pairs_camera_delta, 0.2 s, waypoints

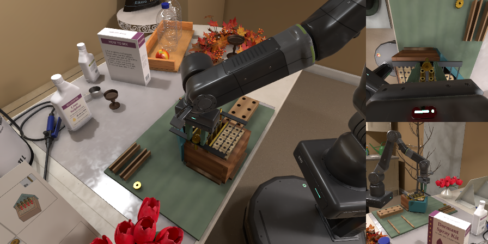R 40 47 658, 3 68 73, -87 -34 35, 34. Camera 671, -2 -69 -73

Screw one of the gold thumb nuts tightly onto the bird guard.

position x=-1 y=+0 z=+0 rotation rx=-0.6 ry=-19.2 rz=-20.4
